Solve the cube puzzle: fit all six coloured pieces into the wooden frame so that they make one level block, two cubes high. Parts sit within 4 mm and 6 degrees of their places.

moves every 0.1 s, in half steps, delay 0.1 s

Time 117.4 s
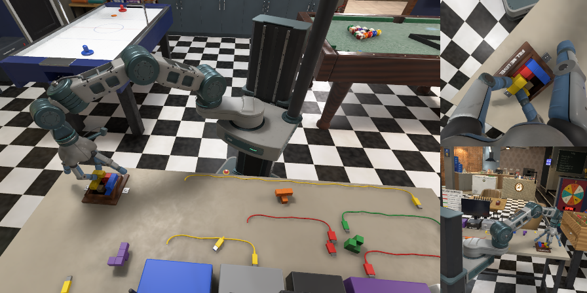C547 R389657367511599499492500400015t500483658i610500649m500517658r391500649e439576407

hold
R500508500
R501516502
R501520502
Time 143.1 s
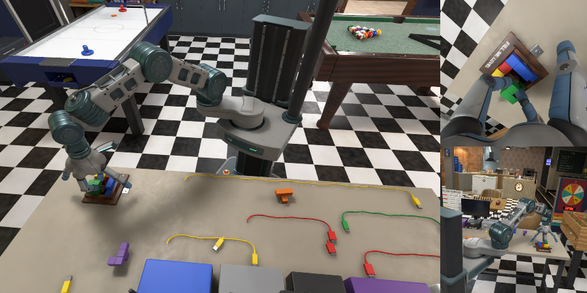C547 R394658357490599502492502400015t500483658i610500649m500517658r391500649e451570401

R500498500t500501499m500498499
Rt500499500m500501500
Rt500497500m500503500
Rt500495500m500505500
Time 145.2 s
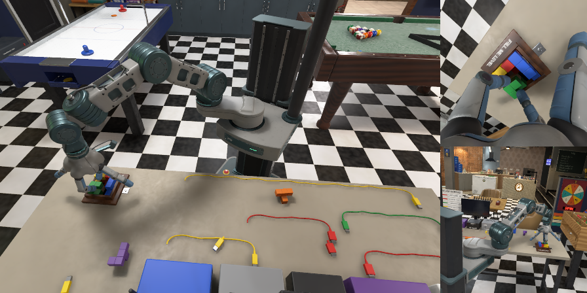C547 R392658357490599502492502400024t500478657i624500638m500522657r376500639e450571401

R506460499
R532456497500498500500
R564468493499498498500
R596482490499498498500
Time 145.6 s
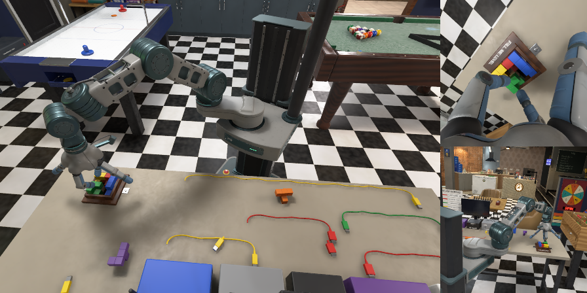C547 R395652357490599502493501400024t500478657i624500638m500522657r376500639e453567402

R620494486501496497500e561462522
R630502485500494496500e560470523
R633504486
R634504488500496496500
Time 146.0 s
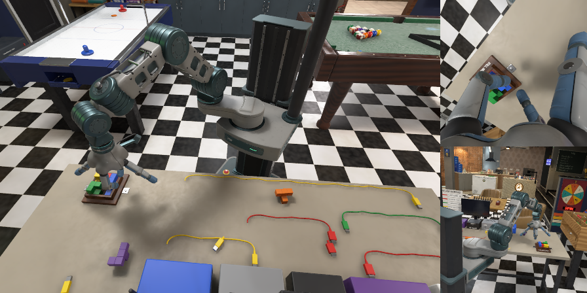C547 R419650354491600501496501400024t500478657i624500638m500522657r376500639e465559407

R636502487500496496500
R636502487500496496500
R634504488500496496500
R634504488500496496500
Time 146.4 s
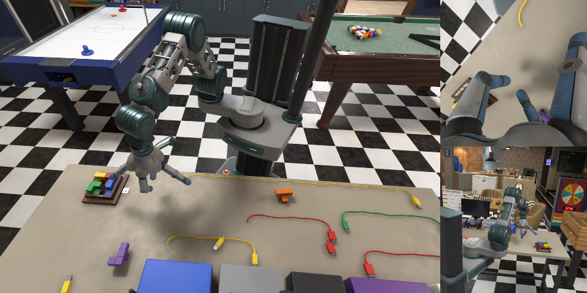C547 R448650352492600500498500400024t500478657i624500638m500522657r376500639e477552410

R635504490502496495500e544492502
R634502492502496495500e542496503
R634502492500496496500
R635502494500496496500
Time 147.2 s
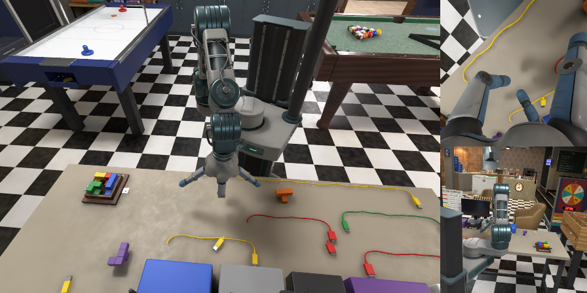C547 R505652349496600500504500400024t500478657i624500638m500522657r376500639e496549409

R633504504500496496500e542508478
R634504508500496496500e542502469
R632504509500496496500e544500463
R621508511500496496500e545504465
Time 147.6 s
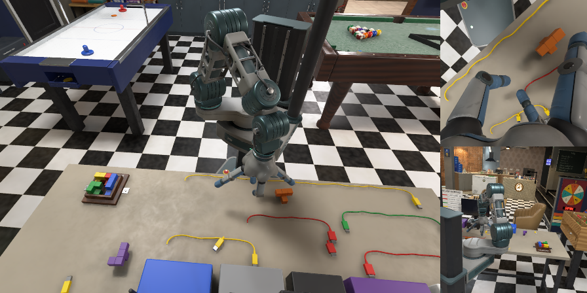C547 R534653350498600500506500400024t500478657i624500638m500522657r376500639e506550404

R606512512500496496500e544506463
R576518507
R545524503499498498500
R520516503
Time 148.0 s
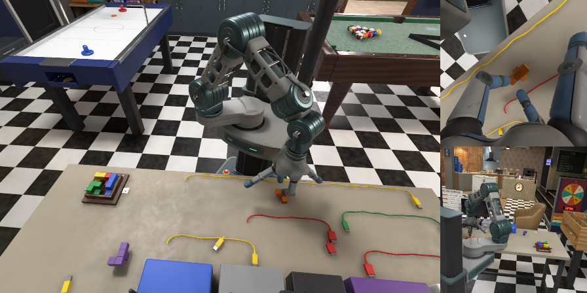C547 R557655352499600500508500400024t500478657i624500638m500522657r376500639e515551397

hold
hold
R497500499
hold
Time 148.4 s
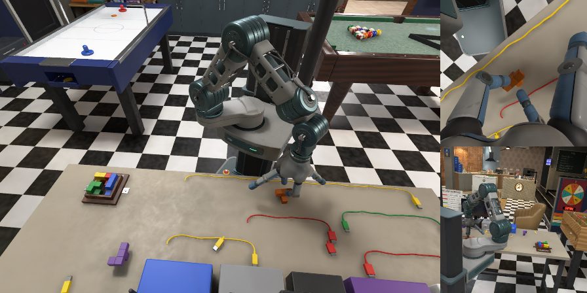C547 R559657353500600500509500400024t500478657i624500638m500522657r376500639e517552396

hold
hold
R497500499
hold
hold
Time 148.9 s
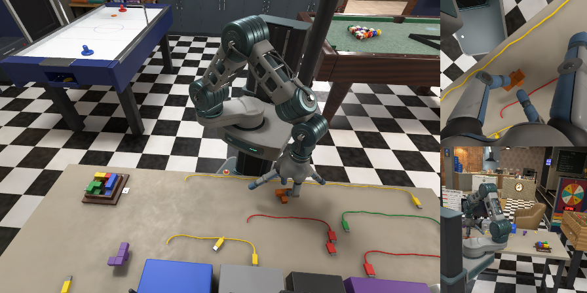C547 R559657353500600500509500400024t500478657i624500638m500522657r376500639e517552396

hold
R500510500t500496500m500504500
R503518501
R503522501
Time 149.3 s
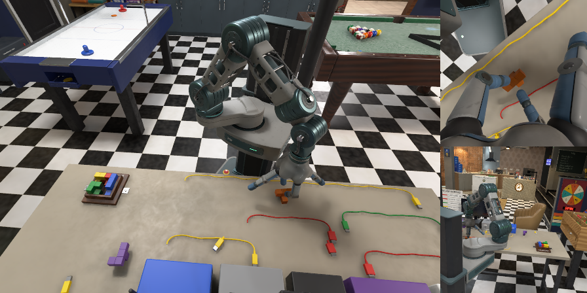C547 R559659353500600500509500400027t500477657i624500638m500523657r376500639e517552395

R502522499
R500522500
R500518500
R500510500
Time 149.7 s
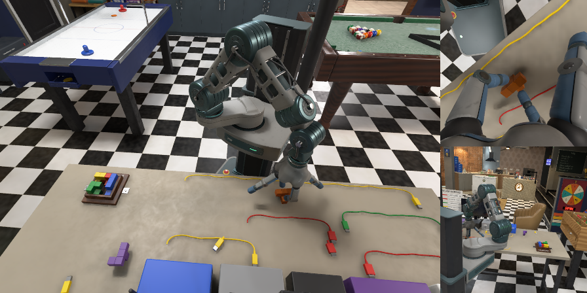C547 R559664353500600500509500400032t500474657i624500638m500525657r376500639e519554393

R498504501
hold
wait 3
Rt500505500m500495500
hold
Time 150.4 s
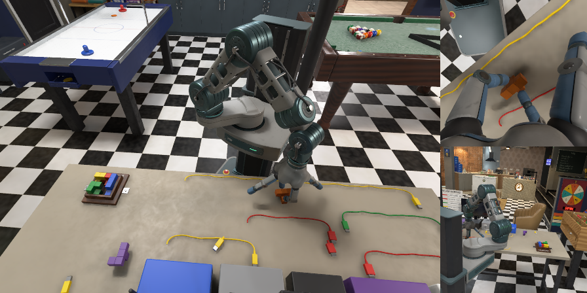C547 R559664353500600500509500400032t500474657i624500638m500525657r376500639e519554393

Rt500505500m500495500
Rt500505500m500495500
Rt500505500m500495500
Rt500505500m500495500
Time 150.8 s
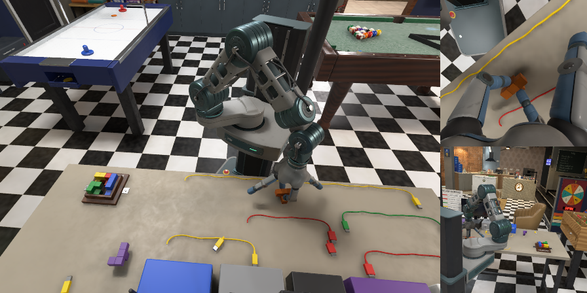C547 R559664353500600500509500400021t500480657i624500638m500520658r376500639e519554393

Rt500501500m500497500
Rt500503498i499500501m500495497r501500500
Ri496500503m500494497r503500503
Rt500505498i495500505m500493497r506500505
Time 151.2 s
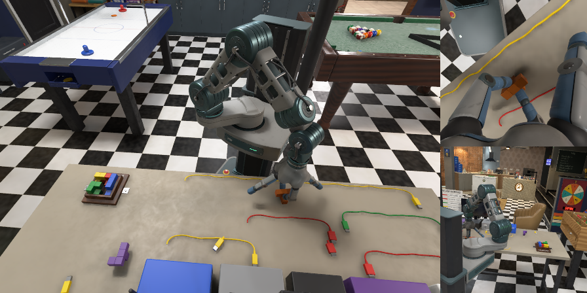C547 R559664353500600500509500400016t500483658i623500639m500518658r377500639e519554393

R500490500i494500505r507500505
R497472499i493500505r507500505
R478462498500512500500i495500504r507500505
R449462493500532500500i495500504m500493497
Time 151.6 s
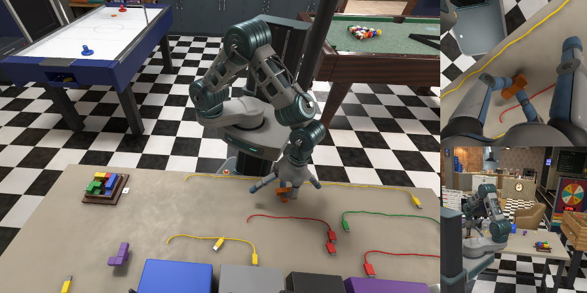C547 R559661353500600499508499400015t500483658i616500645m500518658r384500645e518553394

R416470490500550500500i494500504
R390480488500564500500i497500502r504500503
R375488487502572499500
R372492489500574500500i498500501
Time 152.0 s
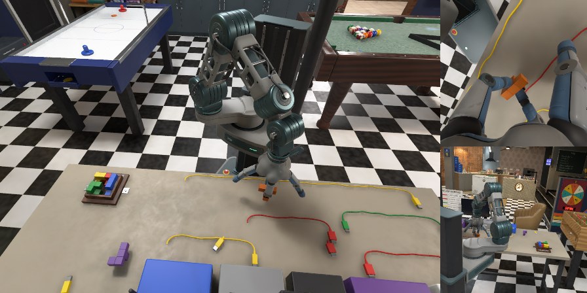C547 R539655350500600499468500405015t500483658i611500649m500518658r389500648e508549400

R373492491501572502500
R372490493501572502500
R372490493500572500500
R371492496500572500500
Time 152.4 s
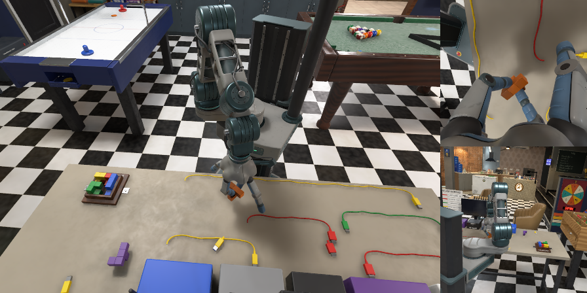C547 R511653348500600500423500436015t500483658i609500650m500518658r391500650e498548406

R371490496501570502500e463508520
R372490498501570502500
R372492502500572500500
R371492500498572501500
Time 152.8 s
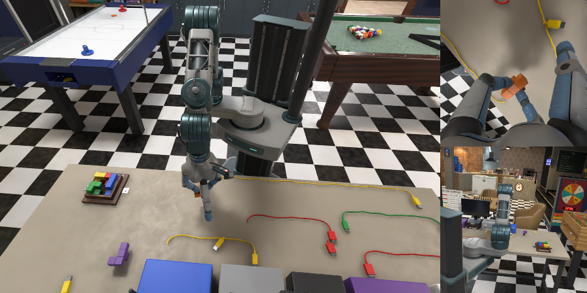C547 R484651348500600500401500484015t500483658i609500650m500518658r391500650e489549409

R372490502499574503500
R373490504501574502500
R371492505501574502500
R371492505500574500500
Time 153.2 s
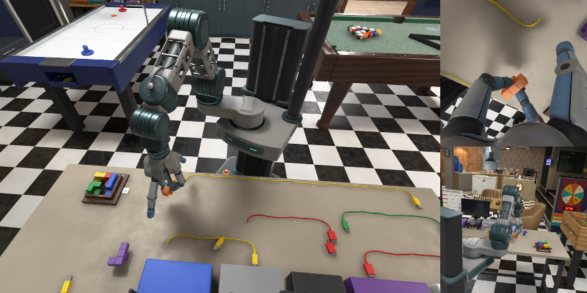C547 R456649348500600500408500538015t500483658i609500650m500518658r391500650e479551409

R371490505498576501500
R372490507499578503500e446528488
R372490507501578502500
R373490508501580502500
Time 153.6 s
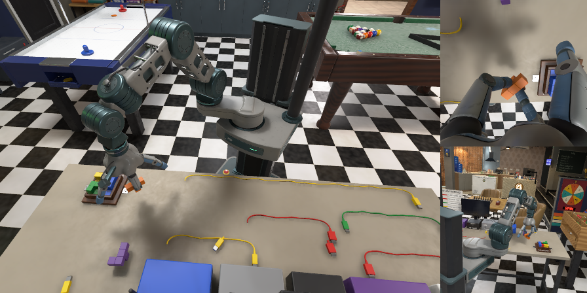C547 R428647349500600500444500583015t500483658i609500650m500518658r391500650e467556406

R378494506499576503500
R390502506499570503500
R414510505499556503500
R445520502499536503500
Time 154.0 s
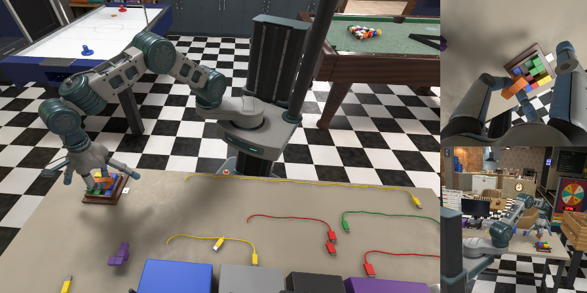C547 R403647351501600501496500600015t500483658i609500650m500518658r391500650e454563400

R473518501499518503500
R491510500
R499502498500500500500
hold
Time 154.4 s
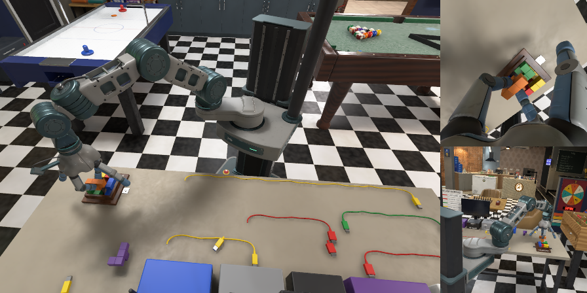C547 R398650351500600500508500600015t500483658i609500650m500518658r391500650e450567398

hold
R501502502503500501500
R501506502504500500500
R502508499
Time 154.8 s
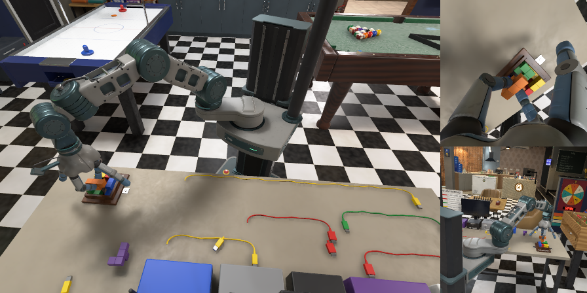C547 R398650351500600501508499600015t500483658i609500650m500518658r391500650e450568398

R500508500502500499500
R500508500
R500512500
R502518499
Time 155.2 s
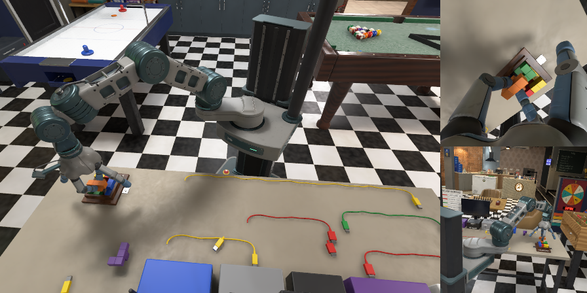C547 R398652351501600503508497600015t500483658i609500650m500518658r391500650e449569396

R502522499
R500518500
R500512500e496512502
R500510500
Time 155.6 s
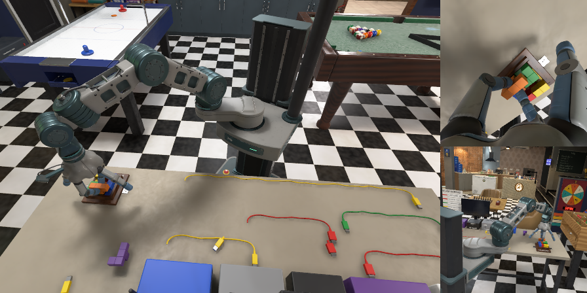C547 R398656351501600503508497600015t500483658i609500650m500518658r391500650e449570396

R500510500
hold
hold
hold
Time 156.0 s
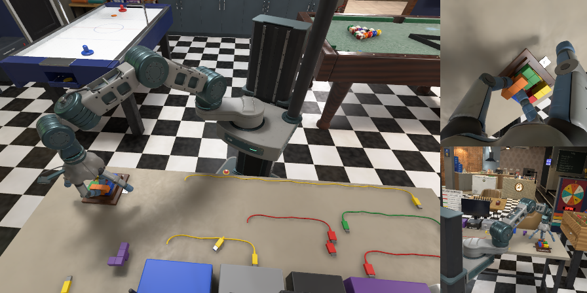C547 R398657351501600503508497600015t500483658i609500650m500518658r391500650e448572396

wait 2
R500508500
R500516500499500498500
R498520501
R498516501499502498500
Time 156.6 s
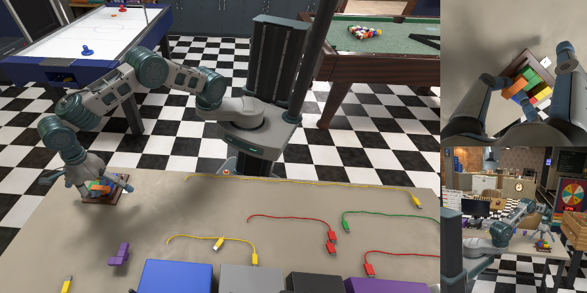C547 R398659351501600502508497600015t500483658i609500650m500518658r391500650e448572396

R501510502t500503499m500492496
hold
hold
hold
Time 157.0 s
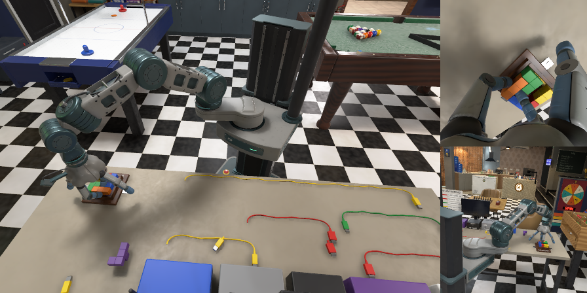C547 R398661351502600502509498600015t500483658i609500650m500517658r391500650e447573396

hold
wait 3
Rt500502499m500496498
R501500502t500501500m500500499
R501498502t500498500m500502500
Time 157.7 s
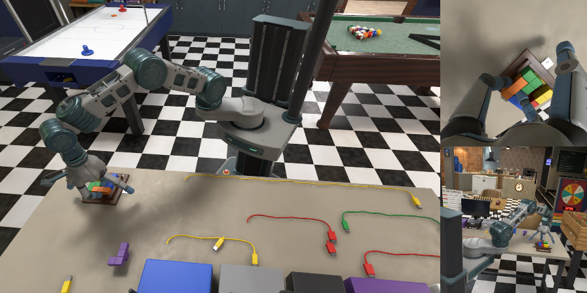C547 R398661351502600502509498600015t500483658i609500650m500517658r391500650e447573396

Rt500495500m500504500
R502498499t500491500i504500497m500508500r496500497
R502494499t500492500i509500493r491500493
R500480500t500496500i511500492r488500491
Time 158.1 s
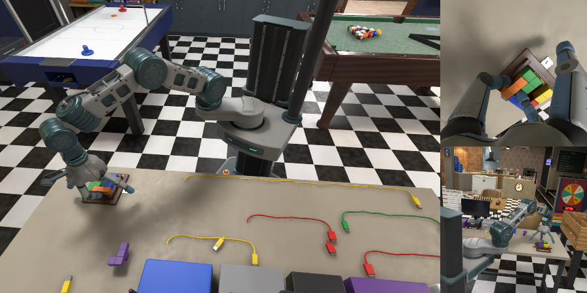C547 R398661352502600502509498600024t500478658i609500649m500521658r390500649e447573396

R500468500500498500500
R505458493500494500500i506500496r494500495
R511458483500484500500i505500496r496500496
R528468458500462500500
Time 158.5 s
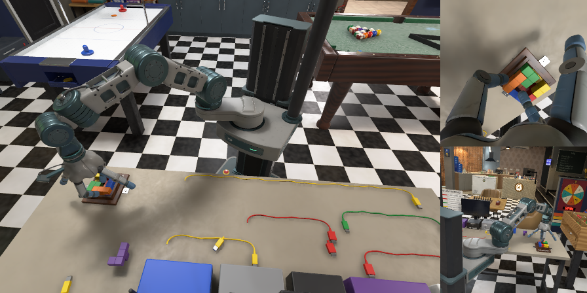C547 R398655351502600502507498600033t500474658i620500641m500526658r379500641e448570397

R544482434500440500500m500499500r498500498
R556496414500424500500i501500499
R560504405498414501500e526518446
R562506404498412501500e527522445
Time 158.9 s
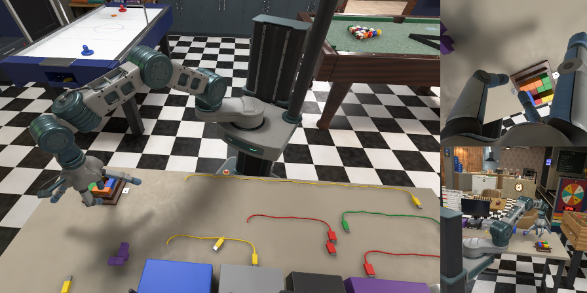C547 R407651338501600502467498594033t500474658i623500639m500526658r377500638e453570390

R562506404498412501500e528524442
R564506403498412501500e528526438
R563508405497412499500
R557512415497420499500
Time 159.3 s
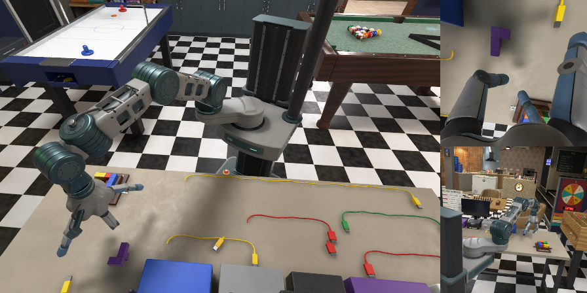C547 R420652318499600501416499554032t500474658i624500639m500525658r376500638e459575377

R546518428497434499500
R532522449500454500500
R518524470500474500500
R509516486498488501500
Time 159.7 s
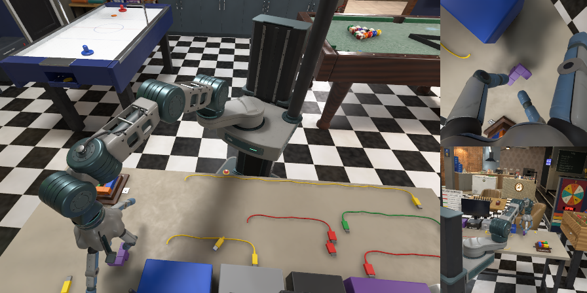C547 R430655302500600501400500507032t500474658i624500639m500525658r376500638e464581365

hold
hold
hold
R498512501
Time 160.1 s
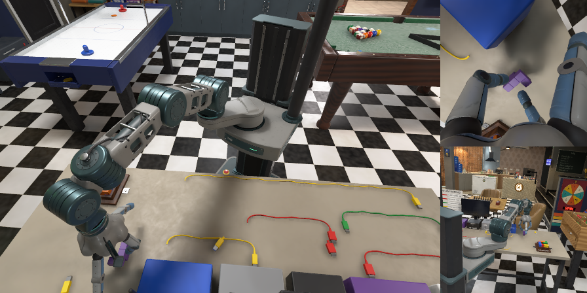C547 R432657301500600500400500501032t500474658i624500639m500525658r376500638e464582364

R496526502
R496532502
R498526501
R500516500
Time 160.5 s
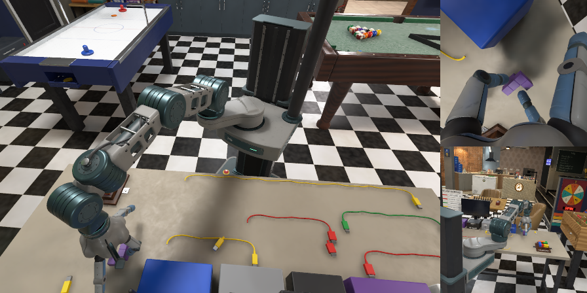C547 R431662301500600500400500502032t500474658i624500639m500525658r376500638e464584364

hold
R500500500
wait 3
Rt500506500m500495500
hold
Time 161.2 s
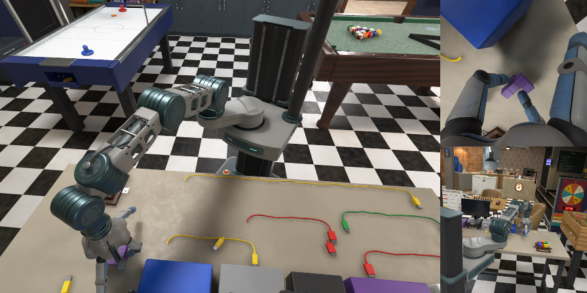C547 R431664301500600500400500502032t500474658i624500639m500525658r376500638e463584364

Rt500506500m500495500
Rt500506500m500495500
Rt500506500m500495500
Rt500506500m500495500
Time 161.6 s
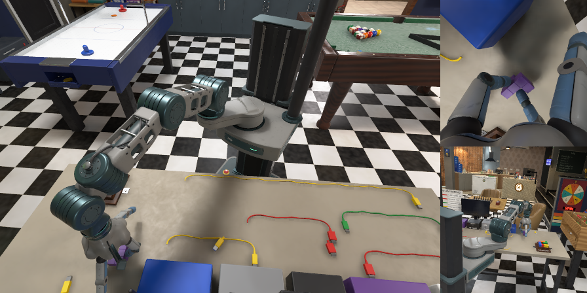C547 R431664301500600500400500502020t500481658i624500639m500520658r376500638e463584364

Rt500502499m500498499
Rt500504497i498500501m500493496r501500501
R500492500i496500504r503500503
R499474503500498500500t500506498i494500505m500492497r504500504
